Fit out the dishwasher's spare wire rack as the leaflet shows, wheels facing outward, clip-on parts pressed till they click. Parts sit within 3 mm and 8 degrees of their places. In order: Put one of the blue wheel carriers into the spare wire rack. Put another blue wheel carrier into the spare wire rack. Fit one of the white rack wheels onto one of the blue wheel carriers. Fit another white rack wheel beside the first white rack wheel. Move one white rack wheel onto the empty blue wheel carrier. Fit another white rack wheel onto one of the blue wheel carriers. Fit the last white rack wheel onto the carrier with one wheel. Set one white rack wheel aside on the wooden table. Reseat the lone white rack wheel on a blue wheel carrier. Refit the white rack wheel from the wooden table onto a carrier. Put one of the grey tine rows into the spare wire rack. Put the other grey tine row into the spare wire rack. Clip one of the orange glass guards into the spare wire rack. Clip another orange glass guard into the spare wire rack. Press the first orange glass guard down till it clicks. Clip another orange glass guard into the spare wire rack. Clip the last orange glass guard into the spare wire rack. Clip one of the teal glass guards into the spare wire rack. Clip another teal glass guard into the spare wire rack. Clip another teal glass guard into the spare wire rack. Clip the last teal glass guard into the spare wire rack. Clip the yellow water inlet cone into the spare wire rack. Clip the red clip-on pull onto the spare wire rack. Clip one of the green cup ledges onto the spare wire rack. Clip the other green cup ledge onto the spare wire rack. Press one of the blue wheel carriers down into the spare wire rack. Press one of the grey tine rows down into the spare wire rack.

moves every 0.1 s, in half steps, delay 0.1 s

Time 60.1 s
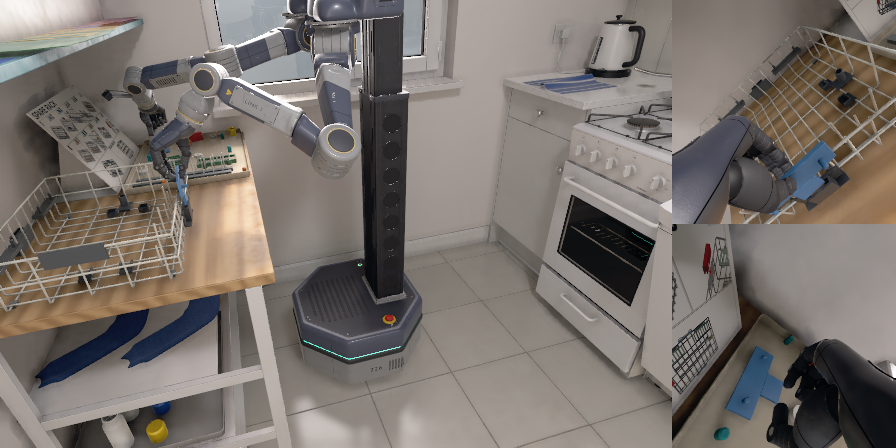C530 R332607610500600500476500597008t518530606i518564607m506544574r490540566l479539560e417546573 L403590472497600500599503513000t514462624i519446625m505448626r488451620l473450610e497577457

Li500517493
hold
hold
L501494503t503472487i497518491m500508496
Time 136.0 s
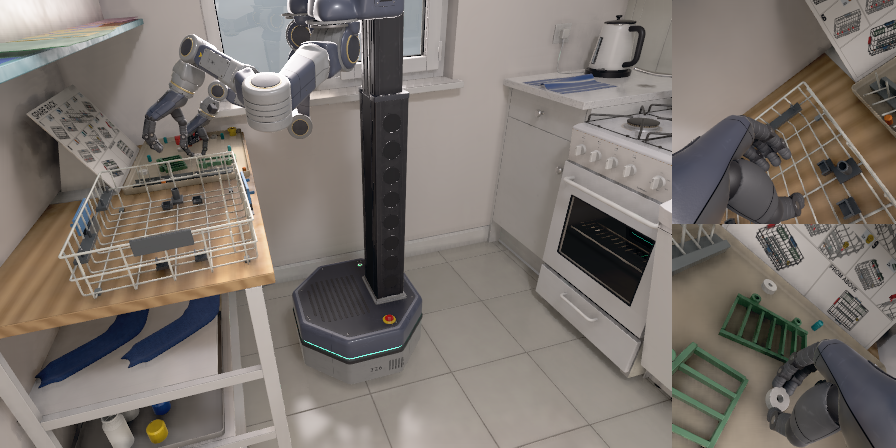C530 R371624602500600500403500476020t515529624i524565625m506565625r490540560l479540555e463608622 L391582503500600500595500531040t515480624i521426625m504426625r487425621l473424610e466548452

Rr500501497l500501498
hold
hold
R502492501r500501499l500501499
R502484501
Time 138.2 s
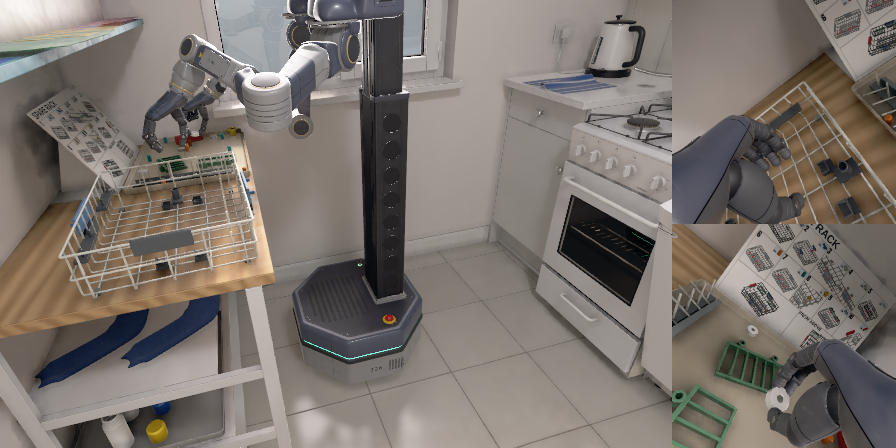C530 R375601595480598494405479476020t515529624i524564625m507565625r490542556l478542551e465608621 L391582503500600500595500531040t515480624i521426625m504426625r487425621l473424610e466548452

R527464471492498530500
R528464469492498530500
R528464469491498529500
R527464471491498529500
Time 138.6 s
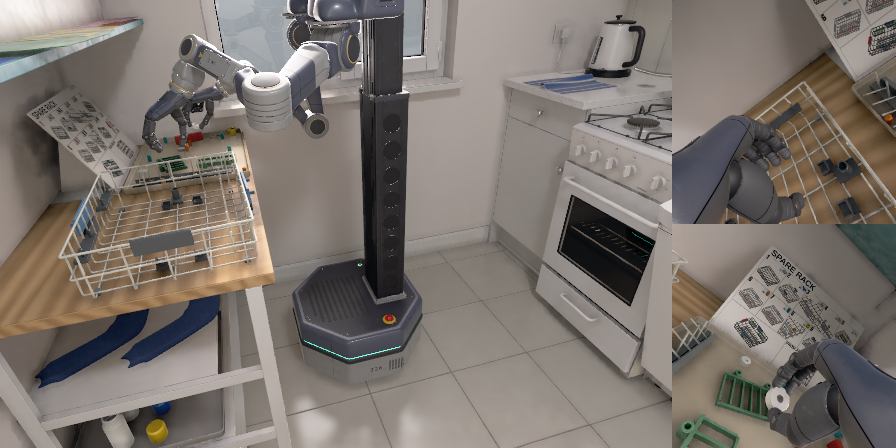C530 R380592588459590489413457477020t515529624i524564625m507565625r490542556l478542551e479608621 L391582503500600500595500531040t515480624i521426625m504426625r487425621l473424610e466548452

R526466473492498530500
R522474477493498523500
R517482484494500517500
R509490491497500510500
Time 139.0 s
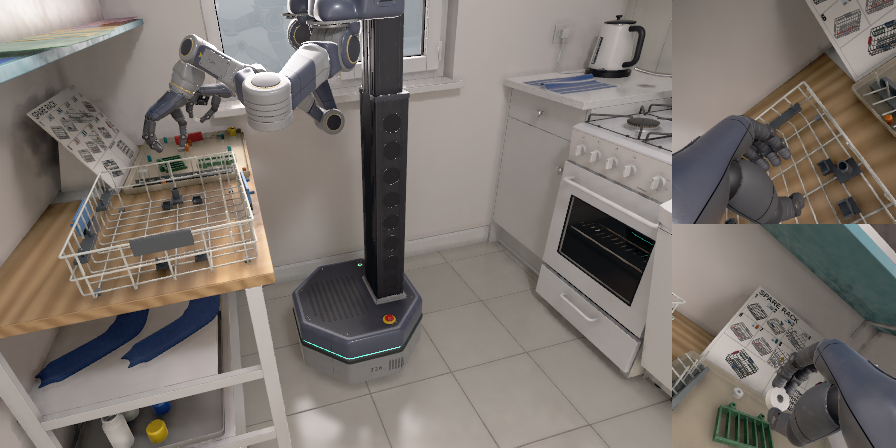C530 R385585582442579483424439479020t515529624i524564625m507565625r490542556l478542551e491607623 L391582503500600500595500531040t515480624i521426625m504426625r487425621l473424610e466548452

hold
hold
hold
hold
hold
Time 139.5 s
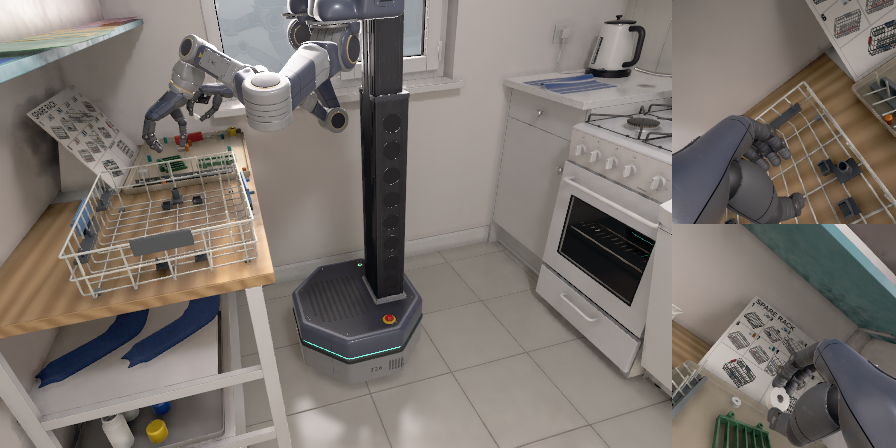C530 R385584581438577482426436479020t515529624i524564625m506565625r490542556l478542551e494606624 L391582503500600500595500531040t515480624i521426625m504426625r487425621l473424610e466548452

B497505500
B492514500
B485524499
B480532499
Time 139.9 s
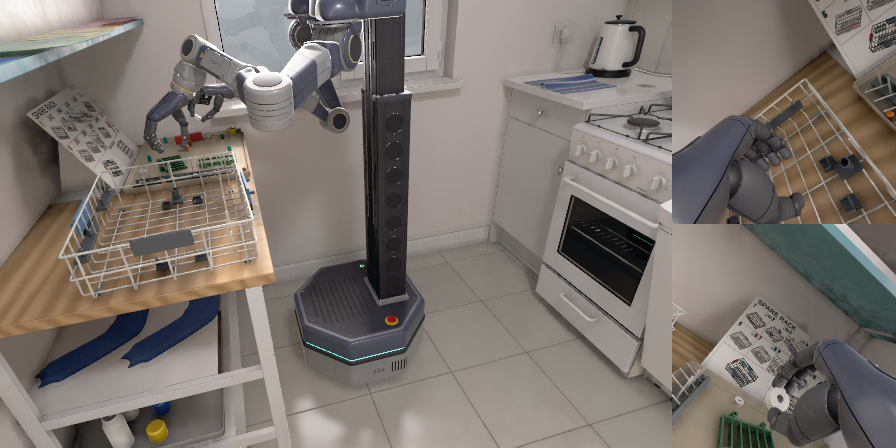C530 R388584578439577482426436480020t515529624i524564625m507565625r490542556l478542551e496606622 L393582501500600499595500530040t515480624i521426625m504426625r487425621l473424610e468548450

B475540499
Rm499492496r499501499 B471547499
B468551499
B467554499
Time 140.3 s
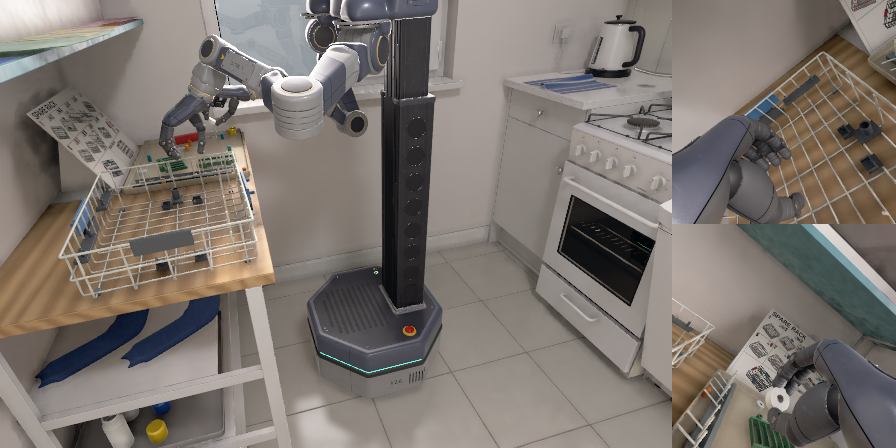C530 R404584563438577482426436480020t515529624i524564625m506564625r490543556l478542551e511606608 L409582486500600499595500530040t515480624i521426625m504426625r487425621l473424610e482548436

B466556499
B466556498
B467553499
B470549499
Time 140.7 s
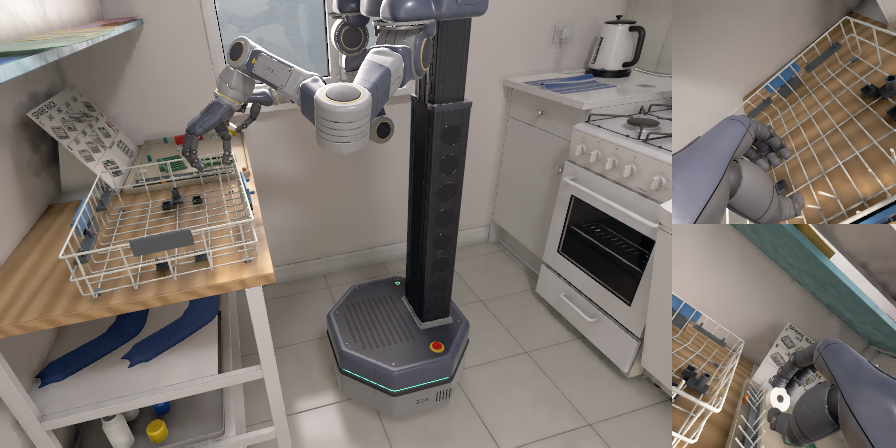C530 R425584543438577483426436480019t515529624i524564625m506564624r489543556l478542551e531606588 L429582466500600500595500530040t515480624i521426625m504426625r487425621l473424610e501548417

B473544499
B477537499
B482528499
B488519500
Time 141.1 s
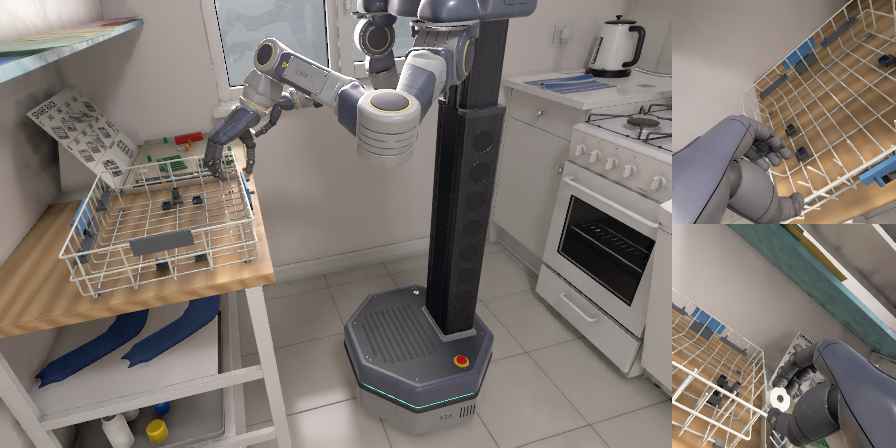C530 R440584528438577483426436480019t515529624i524564625m506564624r489543556l478542551e547606572 L444582451500600500596500529040t515480624i521426625m504426625r487425621l473424610e517548401

B494510500
Rm500494498
hold
hold
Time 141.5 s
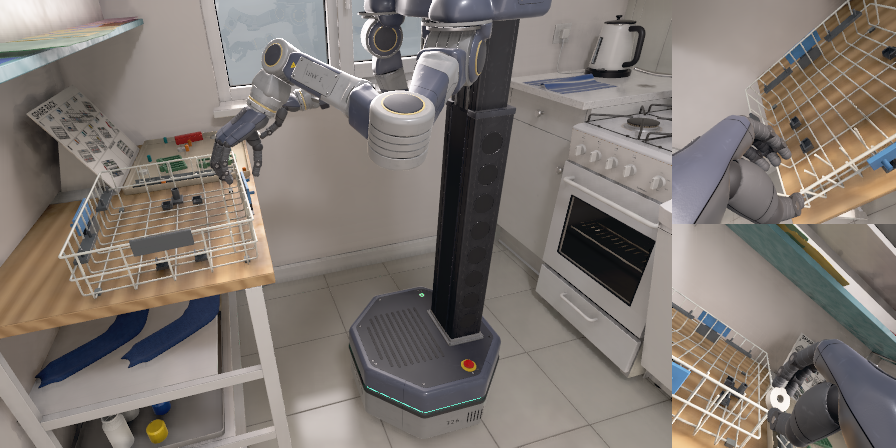C530 R443584526438577483426436480019t515529624i524564625m506564624r489543556l478542551e551606568 L447582448500600500596500529040t515480624i521426625m504426625r487425621l473424610e521548397

hold
hold
hold
hold
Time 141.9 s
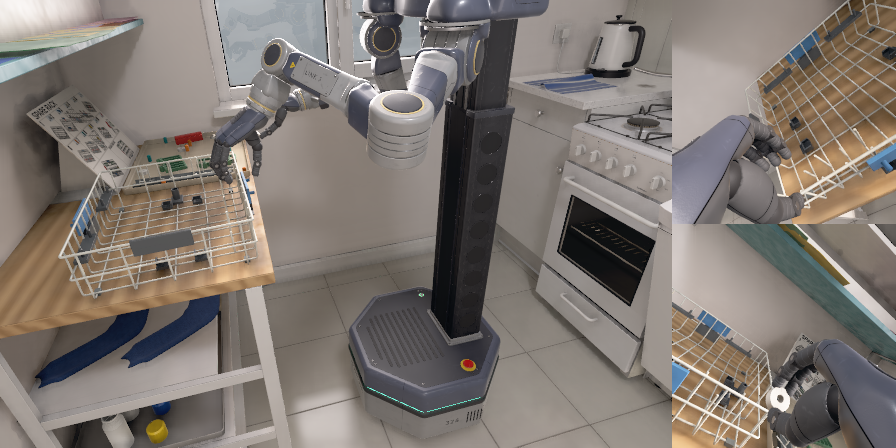C530 R443584526438577483426436480020t515529624i524564625m506564625r489543556l478542551e551606568 L447582448500600500596500529040t515480624i521426625m504426625r487425621l473424610e522548397

hold
R507504490499500506500 L501500503
R513508477496500513500
R520512463493500523500 L504502502
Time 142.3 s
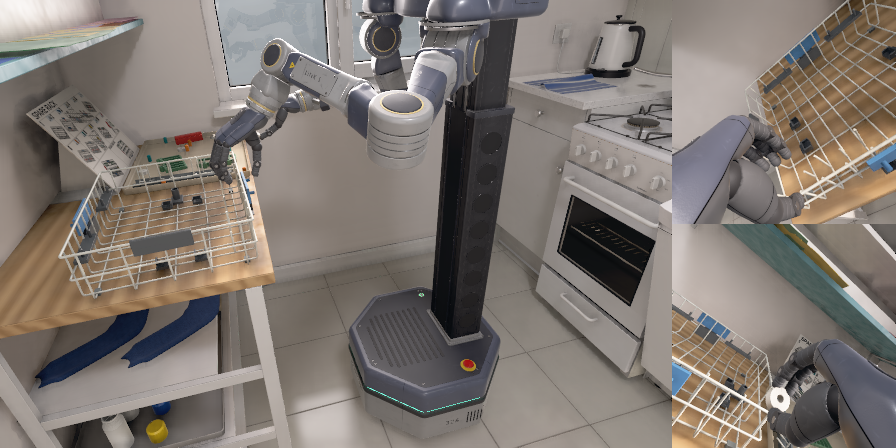C530 R443584524436575482428433480020t515529624i524564625m506564625r489543556l478542551e553605568 L447582448500600500596500529040t515480624i521426625m504426625r487425621l473424610e522548396

R524514454491498527500 L504504502
R521512466496496518500e539482497 L502504501
R508504488498498508500e505498513
Re483506525
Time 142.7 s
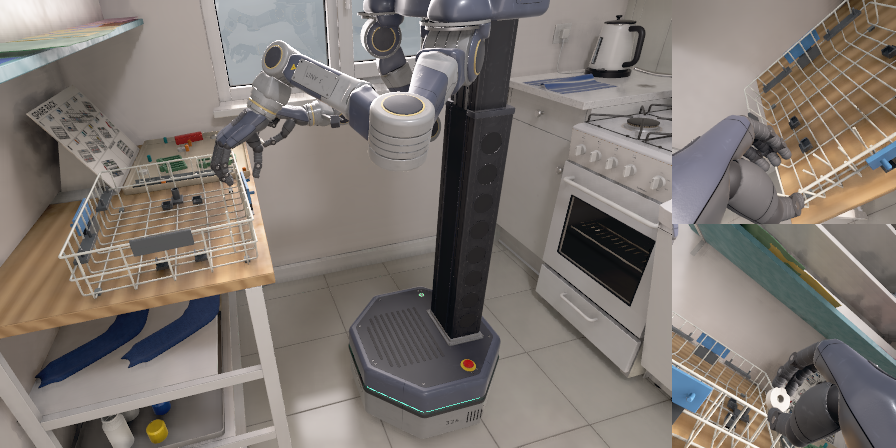C530 R447586516426564479439423482019t515529624i524564625m506564625r489543556l478542551e564601568 L447583448500600500596500529040t515480624i521426625m504426625r487425621l473424610e522548397

Re481506526
Re481504526
Re479504525
Re480504524
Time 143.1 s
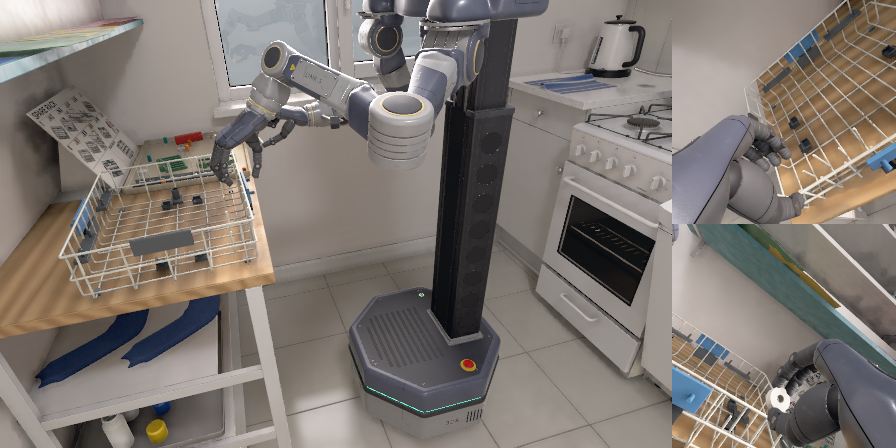C530 R446586516425563479439422483019t515529624i524564625m506564625r489543556l478542551e561602574 L447583448500600500596500529040t515480624i521426625m504426625r487425621l473424610e522548397

Re481504522
R505502494498502504500e486502520 L502500501t500499500i500501500m500501500r500501500
R512508479496502513500e500496513 L502502501
R518514467495500520500e506496510 L502502501
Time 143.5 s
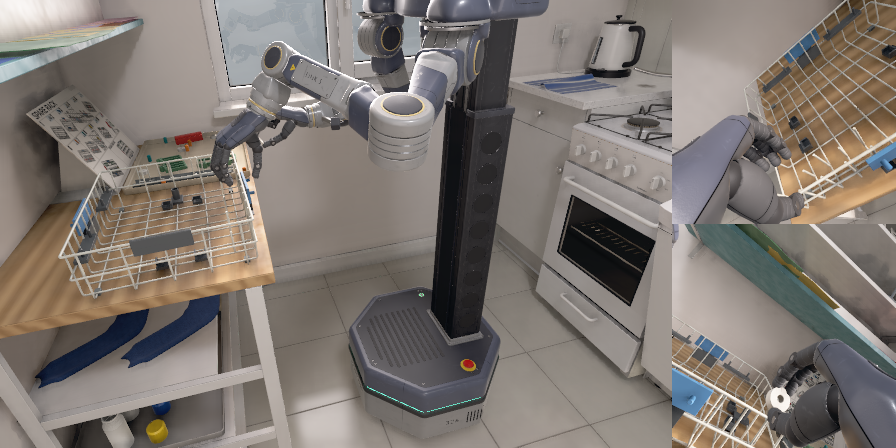C530 R447586515424561479441421484019t515529624i524564625m506564625r489543556l478542551e557603579 L447583448500600500596500529039t515480624i521426625m504426625r487426621l473424610e522549397

R523518458493498523500e492500516 L502502501l500501500
R523518451493498528500e470506521 L502504501
R522520446492498531500 L502506501
R521524443489498532500 L501506503
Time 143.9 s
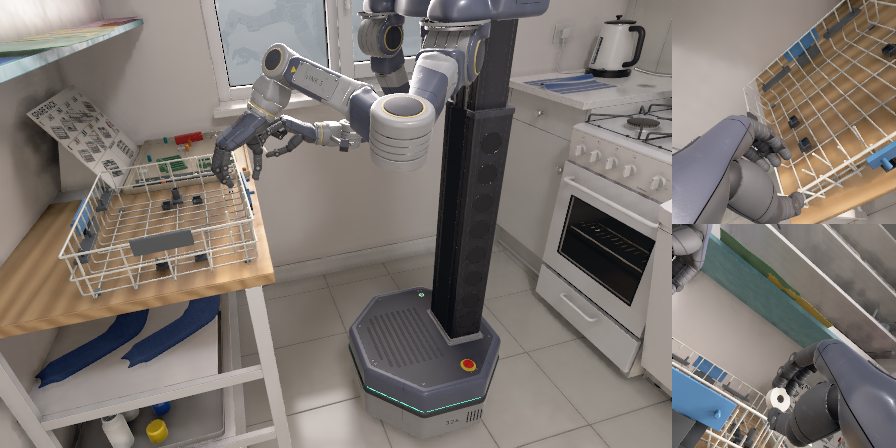C530 R451590505414545476457411487019t515529624i524564625m506564625r489543556l478542551e555602582 L447584448500600500596500529038t515480624i521427625m504427625r487426621l473424610e522549397

R521530439489496532500 L501504503t500497500i500502500r500501500
R520540432492496531500 L502504501500498500500t501492499i500504500m500502500
R517548428492498531500 L504506502t500498500i500501500m500501500l500501500
R515550427490498531500 L504508502t500502500
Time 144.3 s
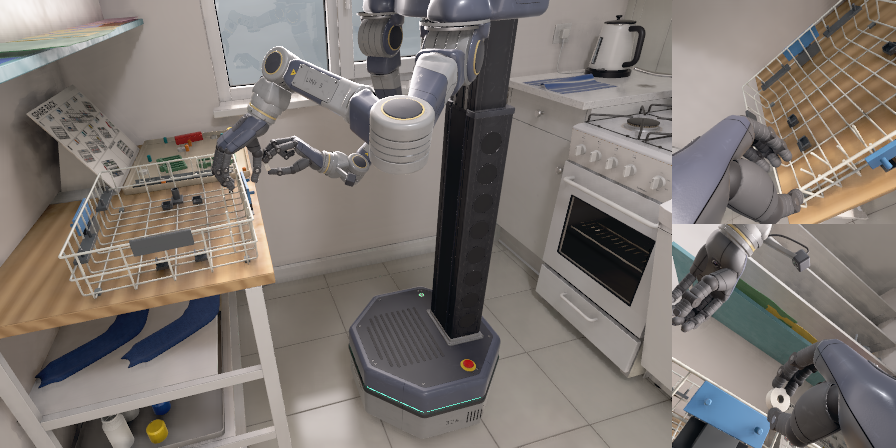C530 R455597491407521471480402493019t515529624i524564625m506564625r489543556l478542551e544606579 L447586448500600500595500530032t515475624i521429625m504428625r487427621l473425610e522550397

R512542439491498527500 L502506501
R508532455494500522500 L502504501
R504520473496500513500
hold
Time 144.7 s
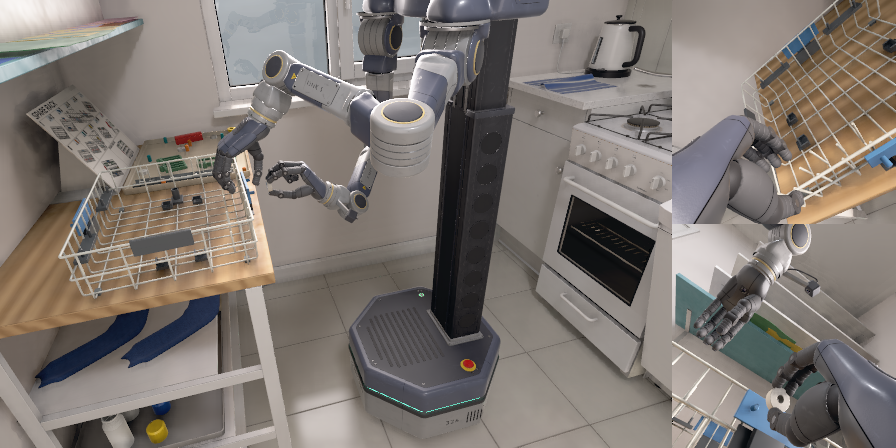C530 R457605478405501470499400499019t515529624i524564625m506564625r489543556l478542551e531609566 L447587448500600500595500530035t515478624i521428625m504428625r487427621l473425610e523551397

hold
hold
R501500503
hold
Rt500514496
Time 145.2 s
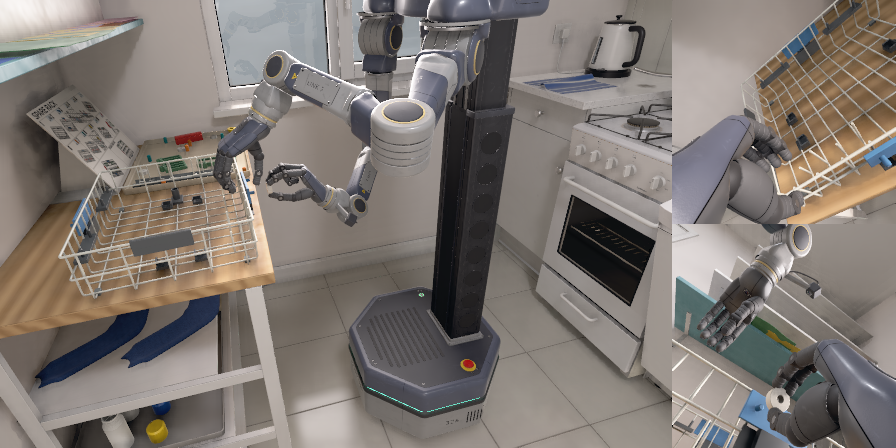C530 R457605478405500470500400500019t515529624i524564625m506564625r489543556l478542551e530609564 L447587448500600500595500530036t515478624i521428625m504428625r487427621l473425610e523551397

R501500503
hold
R501500503
hold
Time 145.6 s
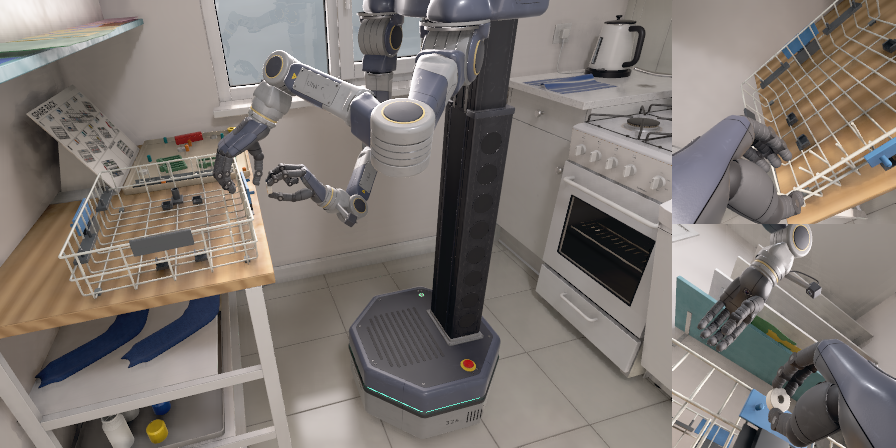C530 R457605478405500470500400500019t514530623i524564625m506564625r489543556l478542551e530609564 L447587448500600500595500530036t515478624i521428625m504428625r487427621l473425610e523551397

hold
R497498501 L501506503i500501500r500501500l500501500
R496498500 L503514504t500495500i500503500m500501500r500503500l500503500
R492500498 L503524504t500498500i500502500m500503500l500502500
R490500497 L503532504t500496500i500502500m500501500r500503500l500503500
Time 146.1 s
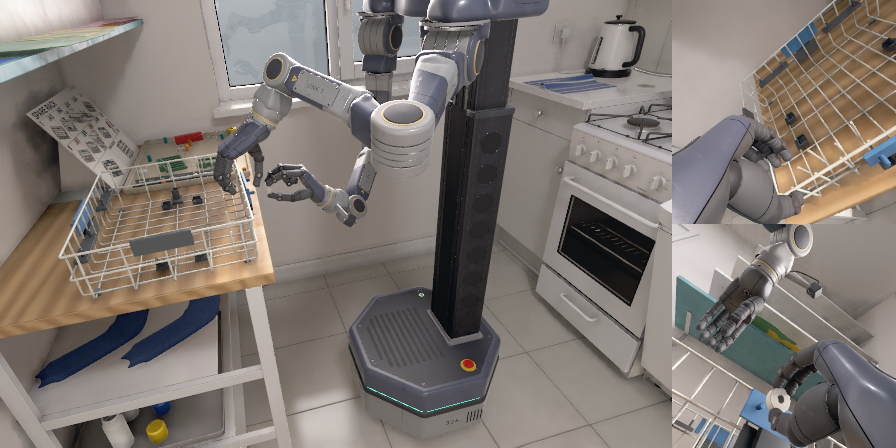C530 R456605478405500470500400500019t514530623i524564625m506564625r489543556l478542551e529609564 L447589448500600500595500530034t515478624i521429625m504428625r487428621l472426610e523552397

R490500497 L502534501t500499500i500502500m500503500
R490500497 L503532499t500497500m500501500r500502500l500502500e509512500
R490498497 L502526501t501492498i500505499m500502499e507508499
R487498498 L501518503t500496500i500505500m500505500r500504500l500505500
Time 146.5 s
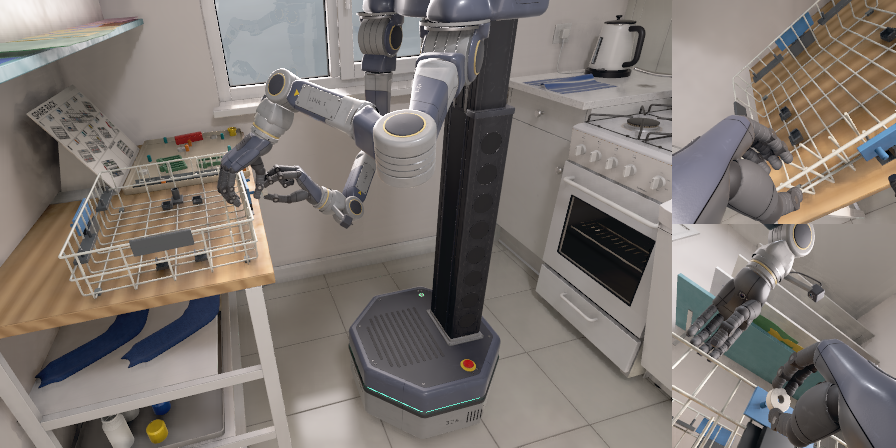C530 R454606477405500470500400500019t514530623i524564625m506564625r489543556l478542551e528608562 L447596448500600500595500530028t515474624i521432625m504431625r487431621l472429610e525555397

R487500498t502514496i498493498 Lm500504500r500504500l500505500
R490500497 Lt499500501i500503500m500504500r500504500l500506500
R492500498 L503498504t500498500i500505500m500504500r500504500l500506499
R494500499 Lt500497500m500504500r500504500l500506499
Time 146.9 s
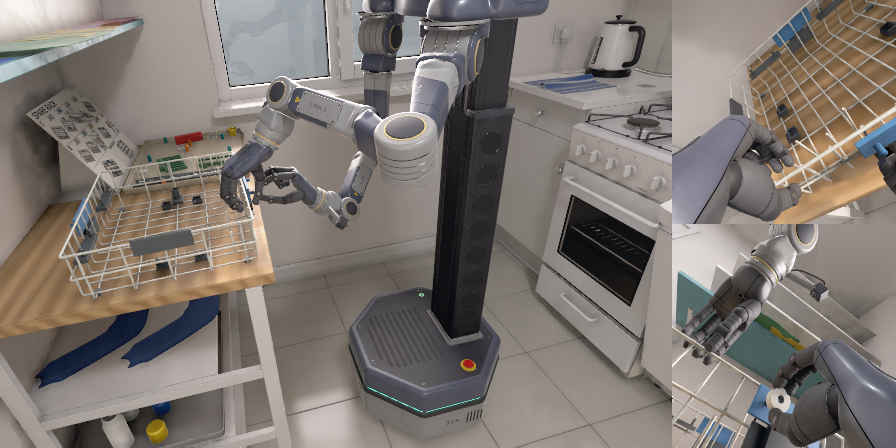C530 R451606476405500470500400500019t514530623i523564625m506564625r489543556l478542551e526608560 L447599448500600500595500530019t515470624i521437625m504435625r487436621l472435610e525556397

Lt500497500i500504500m500504500r500504500l500506500
Lt500497500i500505500m500504500r500504500l500505500
Lt500497500i500505500m500504500r500504500l500505500
Lt500496500i500505500m500504500r500504500l501505500
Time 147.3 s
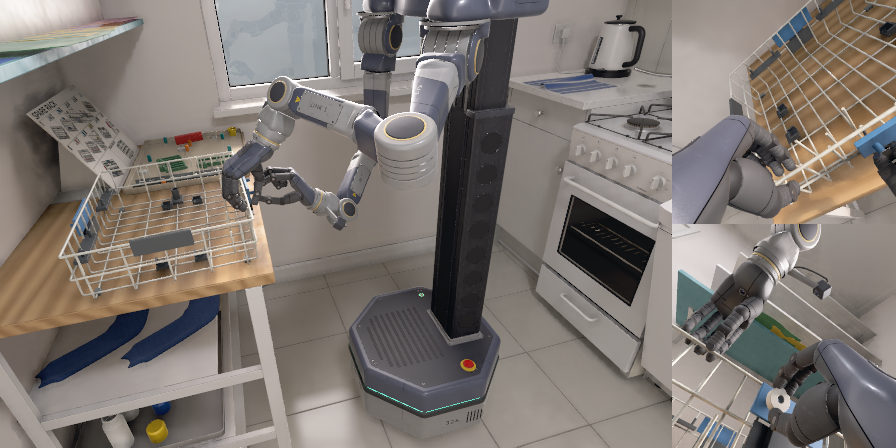C530 R450606475405500470500400500019t514530623i523564625m506564625r489543556l478542551e526608560 L448599448500600500595500530010t515467624i521443625m504440625r487441621l472442609e525556397

Li500501499m500504500r500504500
Lt500496500i500500499m500504500r500505500
Lt500496500m500505500r500505500
Lt499496500m500499500r501500500
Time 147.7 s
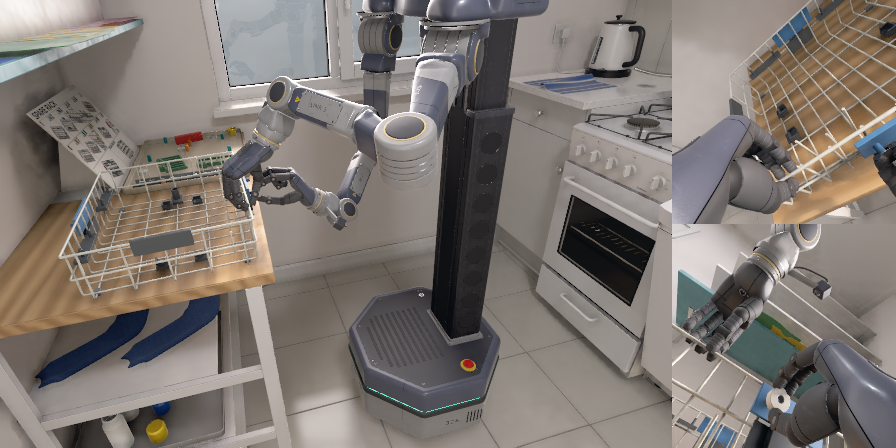C530 R450606475405500470500400500019t514530623i523564625m506564625r489543556l478542551e526608560 L447599448500600500595500530004t516463624i521444625m504445625r487445622l473447609e525556397

R499500502 Lt500495498i500502499m501501499r501502499l500501500
R496500500 Lt501489496i499506498m501503498r501503499
R494498499 Lt502485493i499509497m501506497r500503499
R495498497
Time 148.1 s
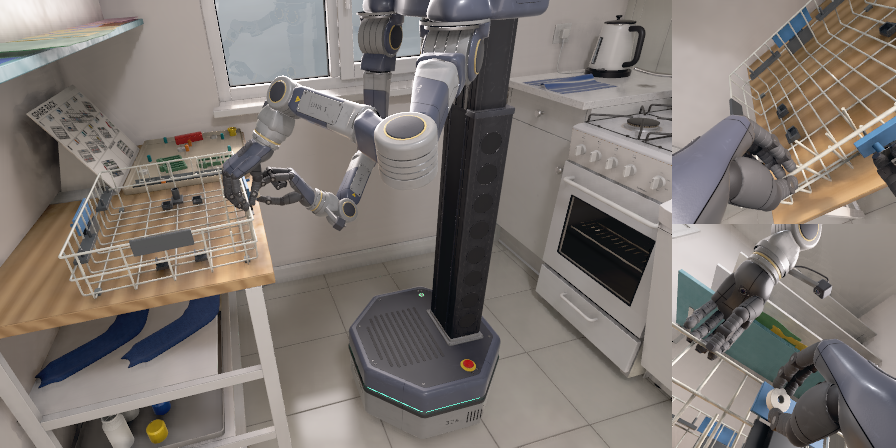C530 R449606475405500470500400500019t514530623i523564625m506564625r489543556l478542551e526608559 L448599448500600500595500530001t515461624i521445625m504444625r488446622l473448609e525556397

R496500500 Lm500506497r500504498
R496500500 Lt501486495
R496498500
R495498502 Lr501503499
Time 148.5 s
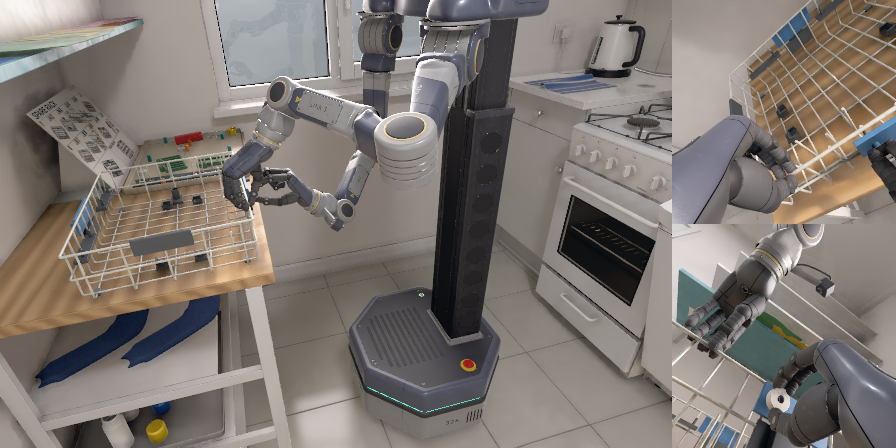C530 R448606474405500470500400500019t514530623i523564625m506564625r489543556l478542551e525608558 L447599448500600500595500530000t515460623i521446625m504445625r487446622l473448609e525556397

hold
hold
hold
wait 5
R497498501
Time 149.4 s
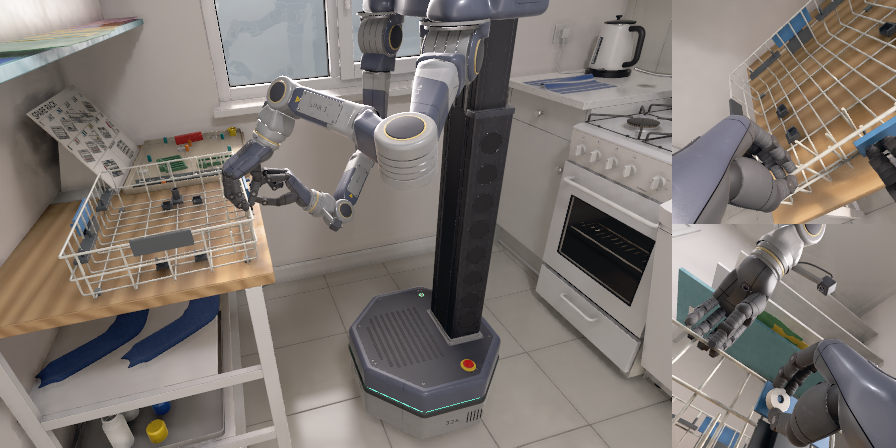C530 R447606474405500470500400500019t514530624i523564625m506564625r489543556l478542551e525608558 L447599448500600500595500530000t515460624i521446625m504445625r488446622l473448609e525556397

R496498500
R496498500
hold
hold
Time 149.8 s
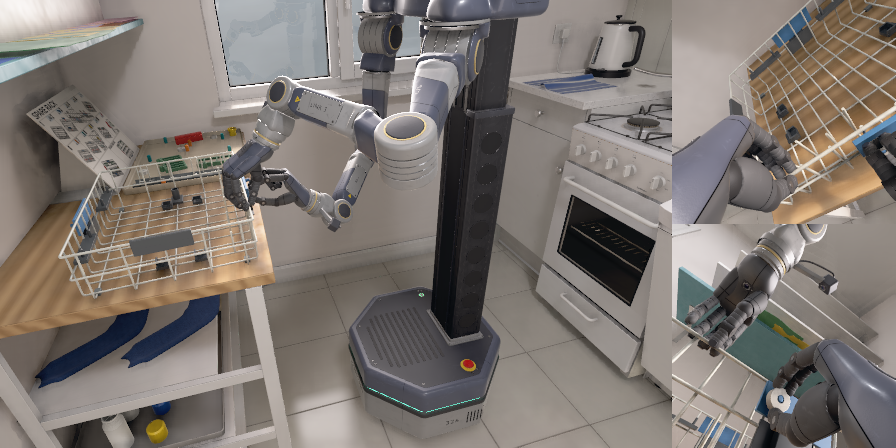C530 R446606474405500470500400500019t514530624i523564625m506564625r489543556l478542551e524608558 L447599448500600500595500530000t515460624i521446625m504445625r488446622l473448609e525556397

R497498501
R496498500
R493498501
R493498501
R493498501 Lt503486495m500505498
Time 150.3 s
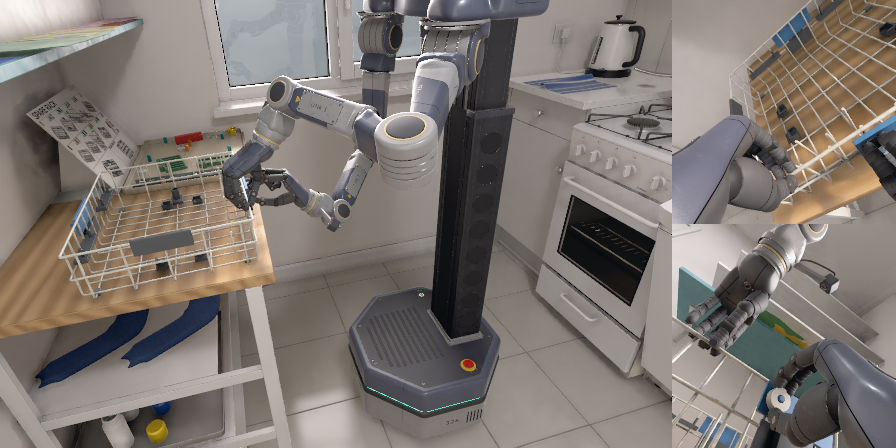C530 R446606474405500470500400500019t514530623i523564625m506564625r489543556l478542551e524608557 L448599448500600500595500530000t515460624i521445625m504445625r488446622l473448609e525556397

hold
hold
R490498502
R488498501
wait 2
R492498503
R496500503
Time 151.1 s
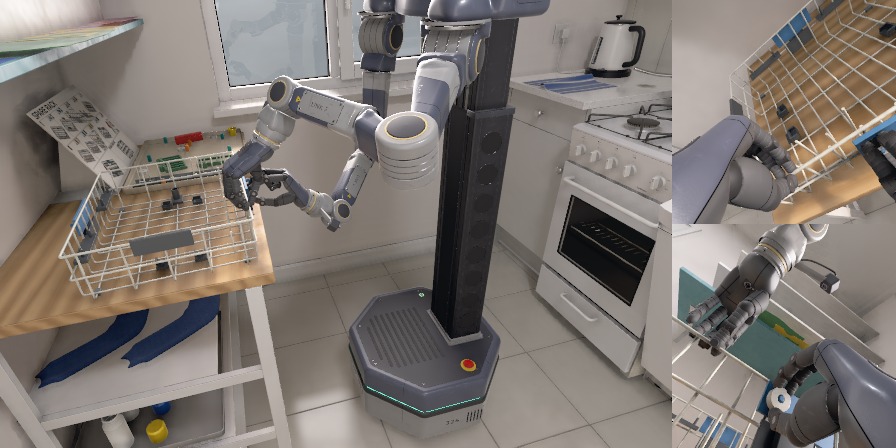C530 R446606474405500469500400500019t514530623i523564625m506564625r489543556l478542551e524608557 L448598448500600500595500530000t516460624i521445625m504445625r488446622l473448609e525556397

R502500505
R505500504
R505498504
hold
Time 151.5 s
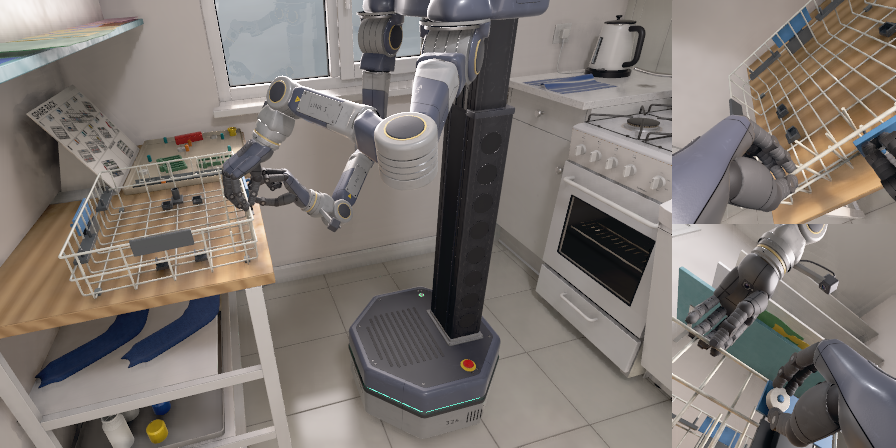C530 R446606474405500470500400500019t514530623i523564625m506564625r489543556l478542551e524608558 L447599448500600500595500530000t516460624i521446625m504445625r488446622l473448609e525556397

hold
R501500503 Lt501487495r500504498
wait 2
R505498504
R508498506
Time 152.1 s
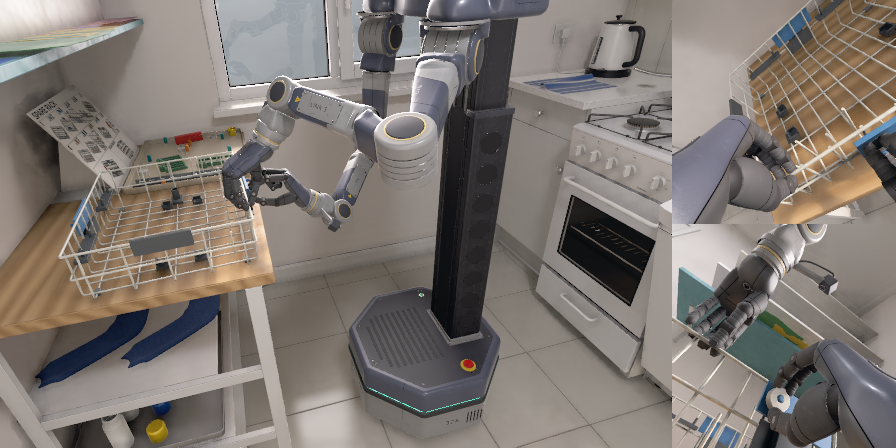C530 R446606474405500470500400500019t514530623i523564625m506564625r489543556l478542551e524608558 L447599448500600500595500530000t515460624i521446625m504445625r487447621l473448609e525556397

hold
hold
R503494504
R503490504
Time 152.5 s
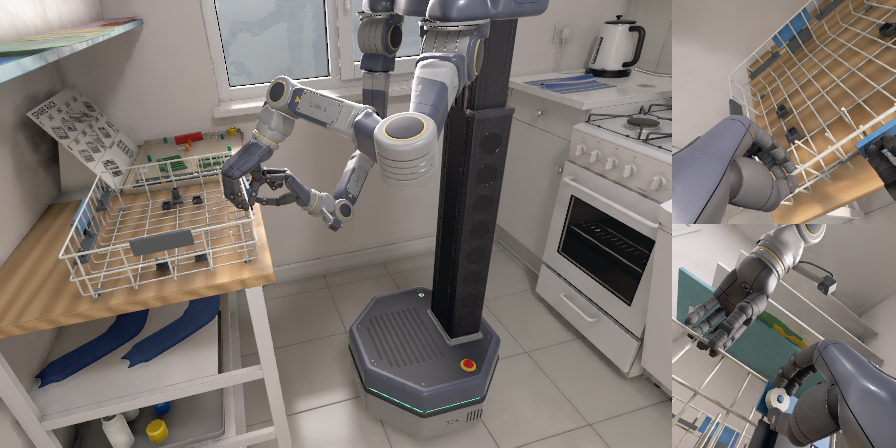C530 R447606474405500470500400500019t515530624i523564625m506564625r489543556l478542551e524608558 L447599448500600500595500530000t515461624i521446625m504445625r487447621l473448609e525556397

R503490504
hold
hold
R502500501t500512497i499495499m500496498 Lt501490496i500505498m501504498r501502499
R499504502t500504499i500498499m500499499 Lt500496499i500502499m500501499r500501500
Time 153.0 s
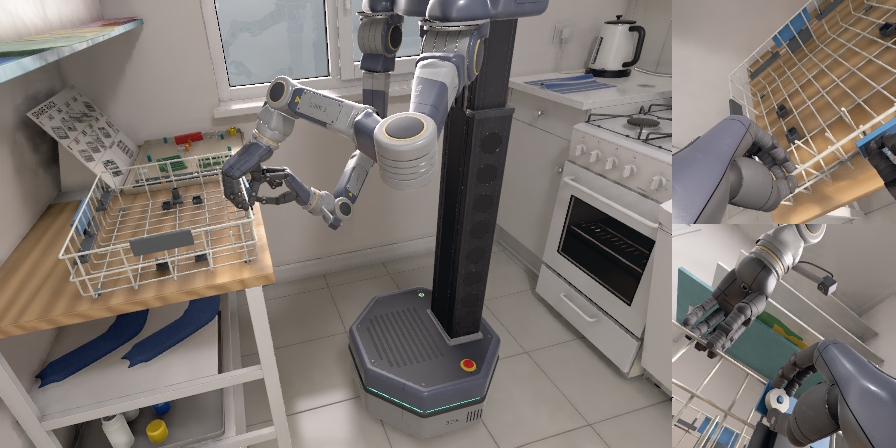C530 R447605474405500470500400500020t515529624i523564625m506563625r489543556l478542551e525608559 L447599448500600500595500530000t515461624i521446625m504445625r487447621l473448609e525556397

Rt500499500i500501500m500501500 Lt500501500i500499500m500499500r500499500l500499500
R501502503t500498500i500502500m500502500 Lt500502500i500498500m500498500r500498500l500497500
Rt500497500i500503500m500503500 Lt500503500i500497500m500497500r500497500l500496500
Rt500496500i500504500m500504500 Lt500504500i500496500m500496500r500496500l500495500
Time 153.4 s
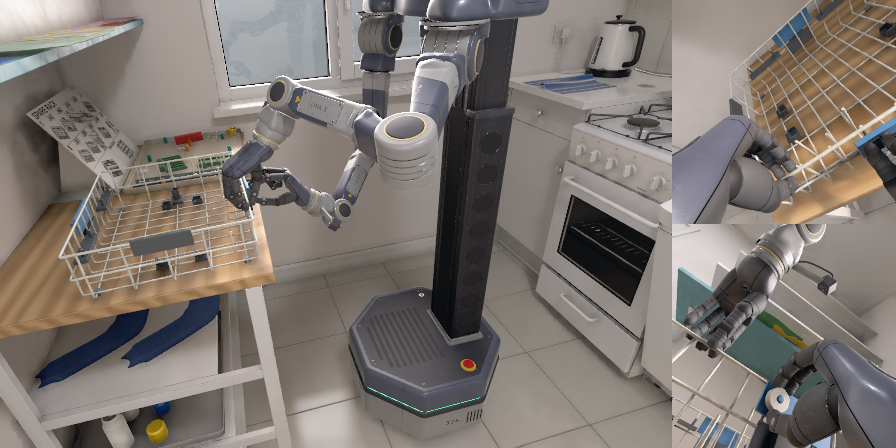C530 R447606474405500470500400500023t515527624i524565625m506565625r489543556l478542551e524608558 L448599448500600500595500530004t515462624i521444625m504444625r487445622l473447609e525556397

Rt500492500i500508500m500508500r500498504l501498502 Lt500512500i500488500m500488500r500487500l499485500
Ri500507500r500499504l500499503 Lr500487500l500485500
Ri500505500m501505500r500498507l501498506 Lt500508500
Ll500495500
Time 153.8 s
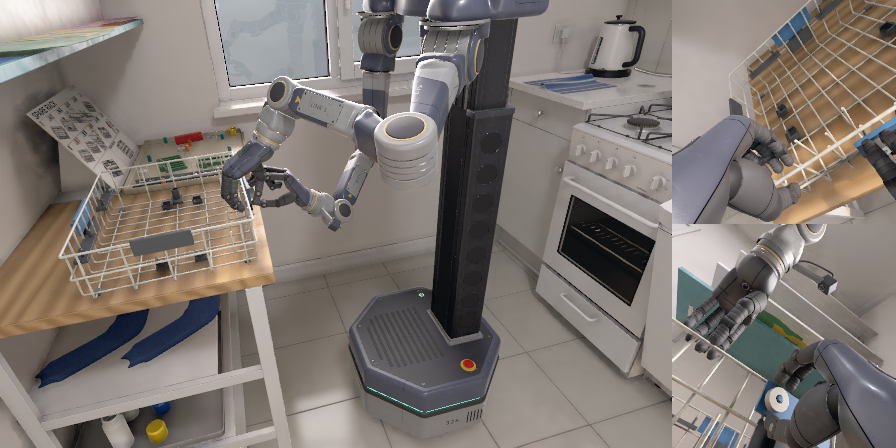C530 R447606474405500470500400500037t515520624i524573625m506573625r490541559l478540553e524608558 L448599448500600500595500530024t515472624i521434625m504433625r487434622l472433609e525556397

Rr500500504l500500503 Ll500498500
Rr500500502l500500502 Lt500504500i500497500m500497500r500497500l500496500
R511500505r500500502l500500502 L502490501l500497500
R522500509 L502480501
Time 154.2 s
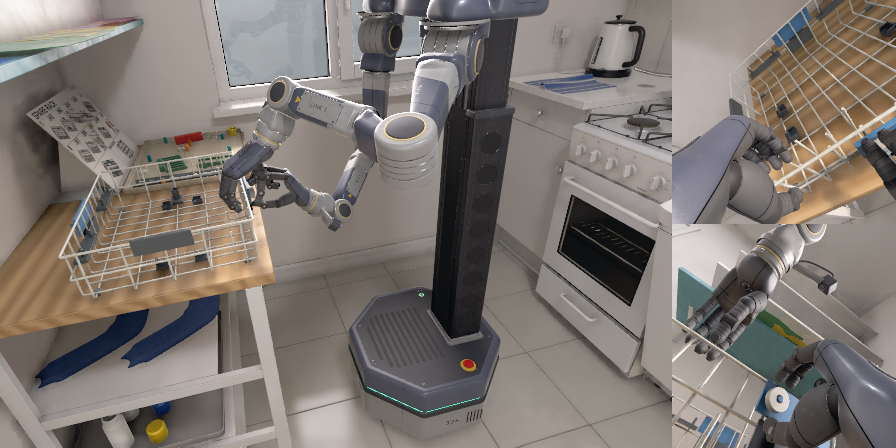C530 R447606474405500470500400500041t515519624i524575625m507575625r490541564l478540558e524608558 L448599448500600500595500530030t515476624i521431625m504430625r487429622l472428609e525556397

R538500514r500500501 L501462503
R546498515 L499450502
R534498512 L499464502
L501486503
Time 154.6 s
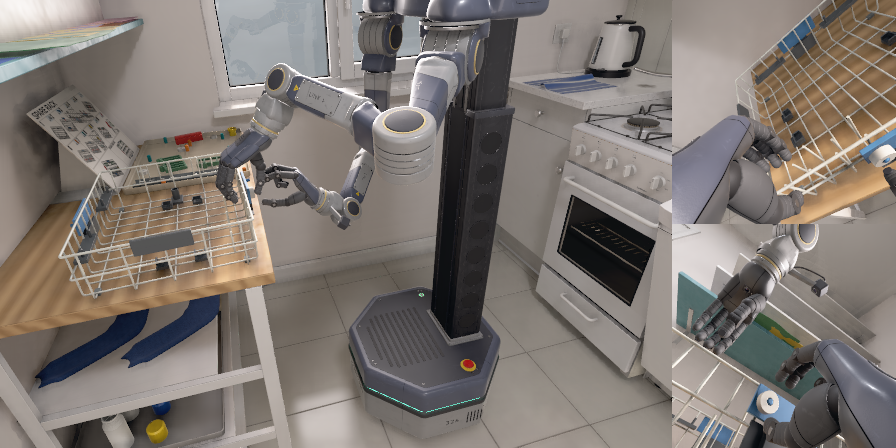C530 R453606476405500470500400500041t515518624i524575625m507575625r490540565l478539559e528608562 L447591448500600500595500530035t515478624i521428625m504428625r487427622l472426609e524553397

hold
R499500502
R500498504
R500490518503500495500 L502498505
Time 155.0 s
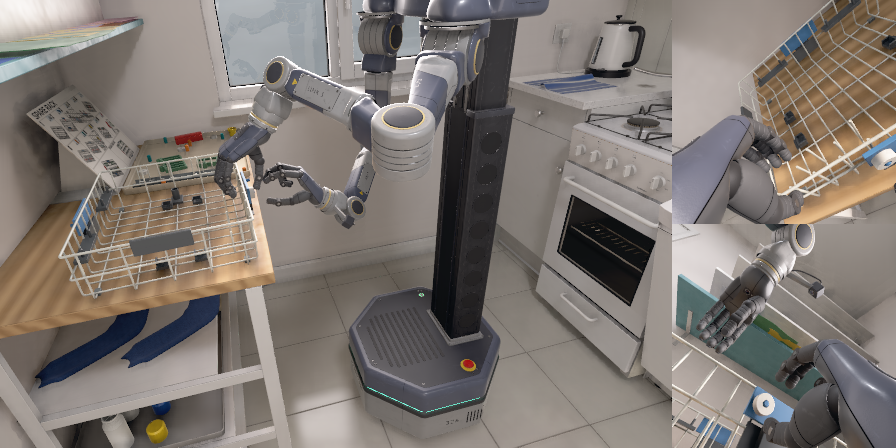C530 R455606477405500470500400500041t515518624i524575625m507575625r490540566l478539559e528608563 L447590448500600500595500530035t515478624i521428625m504428625r487427622l472426609e523553397

R499478535504498487500 L501496507
R498464555506498478500t500505500i500498500m500499500 L499492511
R496454569509500473500t500500501i500501500m500501500 L499490515e488488503
R498450574509498471500t500505500i500498500m500498500 L499490515
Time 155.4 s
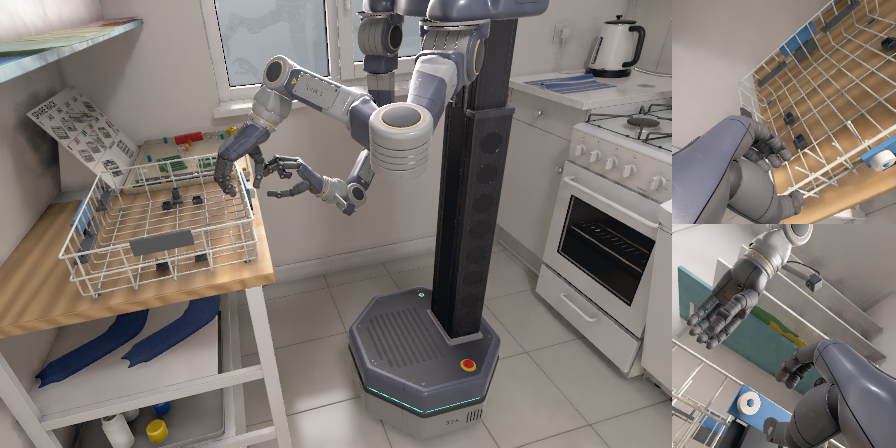C530 R454602483405510469490401497040t515519624i524574625m507575625r490540566l478539559e536608571 L447589449500600500595500530035t515478624i521428625m504428625r487427622l472426609e522552398

R497452576509498471500t500498500i500501500m500500501 L498490513
R490458575509498471500 L498490513
R482466574509496471500i500501500 L498490513
R476476564509496476500 L497492510
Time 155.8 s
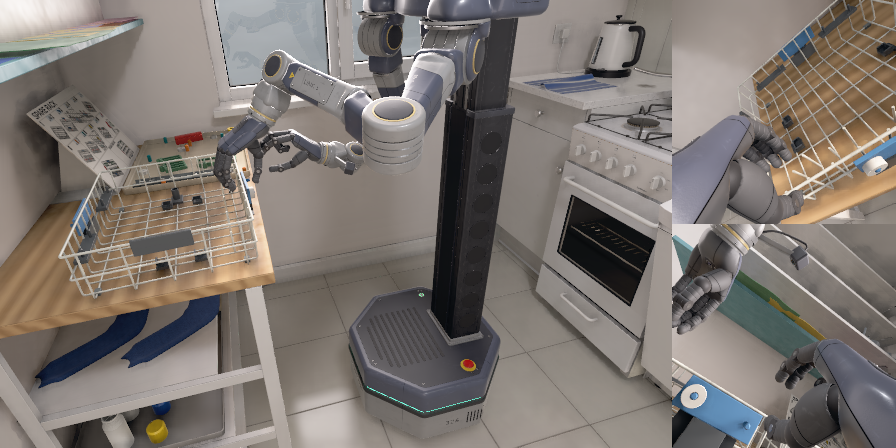C530 R453593500411534470468406489039t515520624i524574625m507574625r490540566l478539559e552603583 L446587452500600500595500530035t515478624i521428625m504428625r487427622l472426609e519550398

R474484554510496480500 L498492508
R476488546507496481500 L500492509
R480488537505498485500e517502473 L501494507
R486488529504498491500e495506496 L500496504
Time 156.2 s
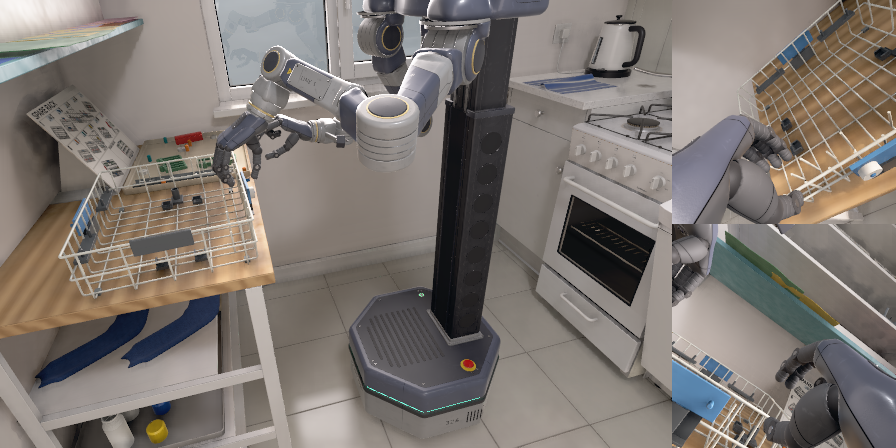C530 R447590512419551470453414481040t515519624i524575625m507575626r490540566l478539559e562600580 L446586454500600500595500530035t515478624i521428625m504428625r487427622l472426609e517550399

R488492525503498493500e481506517 L500496504
R489494523503498493500e472504531 L500496504
R489496523504498491500e466502535 L502496505
R487494523503498488500e466502533 L502496505
